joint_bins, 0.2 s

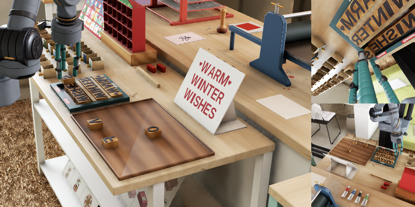R joints 54 -103 29 118 13 29 24, 368 181 60, 0 22 -98, -2 -98 -22, 47. Torso joints 731. Base. Camera -115 -1456 766, 41 80 -44, 89 -45 1

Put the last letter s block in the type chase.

129 128 129 129 130 127 126 76 128 128 128 128
